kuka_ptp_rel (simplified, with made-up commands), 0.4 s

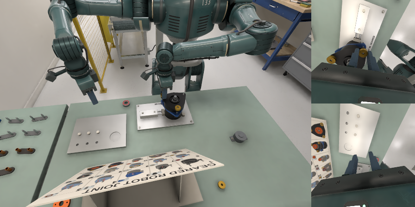R joints 118 67 -122 98 -81 82 81, 450 -388 192, 1 0 -100, -80 -59 0, 33. L joints 92 -4 -101 91 -88 79 -163, 355 -104 127, 0 1 -100, -98 -22 0, 25. Torso joints 459. Base. Camera 825 -118 605, -65 -3 -76, -4 100 -1

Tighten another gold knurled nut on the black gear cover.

L: PTP_REL {A1 -0.01, A2 0.03, A3 0.01, A4 -0.02, A5 0.04, A6 -0.02, A7 -0.29}
L: GRIP(34.4)
